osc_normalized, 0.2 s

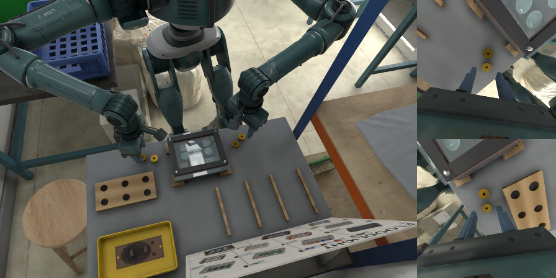R 362 -332 49, 1 1 -100, 90 -44 0, 44. L 429 -16 59, 1 2 -100, -95 -31 -1, 44. Base. Camera 759 -321 738, -44 24 -86, 44 90 3

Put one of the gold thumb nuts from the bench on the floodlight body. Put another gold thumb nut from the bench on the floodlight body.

[0.000, -0.003, -0.007, 0.006, 0.009, -0.023, 0.20, -0.003, 0.012, -0.053, -0.036, 0.011, 0.216, 0.21, 0.000, 0.000, 0.000]
